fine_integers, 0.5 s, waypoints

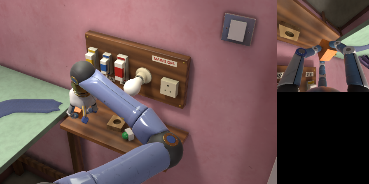R 537 245 905, 32 32 -89, -15 95 28, 33, tips 0 -13 147, 28 11 149, -27 13 150. Camera -210 -335 1672, 72 35 -60, 43 -90 0
53735,24512,90500,-1461,27596,4362,3313,0,-1349,14662,2809,1147,14920,-2698,1278,14999

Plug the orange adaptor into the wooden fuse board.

52976,22208,92447,-7662,23796,2026,1864,0,-1332,14655,1614,917,14651,-1411,1025,14678
